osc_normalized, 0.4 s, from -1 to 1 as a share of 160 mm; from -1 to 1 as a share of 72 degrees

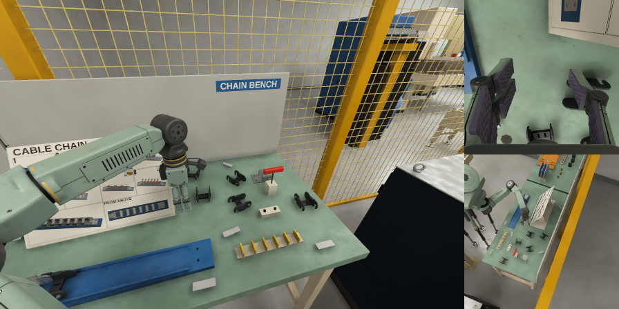R 672 -17 87, 0 0 -100, 100 -10 0, 64. Base. Head -20 31. Camera 240 -31 502, 80 -29 -52, -34 -94 0

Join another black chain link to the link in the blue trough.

[0.240, -0.068, 0.045, -0.002, -0.001, 0.182, -0.12, 0.000, 0.000, 0.000, 0.000, 0.000]
